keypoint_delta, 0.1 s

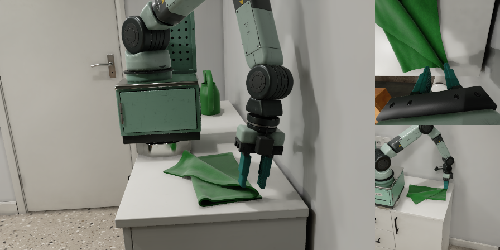R 129 326 678, -17 99 -2, 98 17 9, 34. Camera 1174, -1 27 96, 100 5 0

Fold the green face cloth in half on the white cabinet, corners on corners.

R485469512502500506502499509
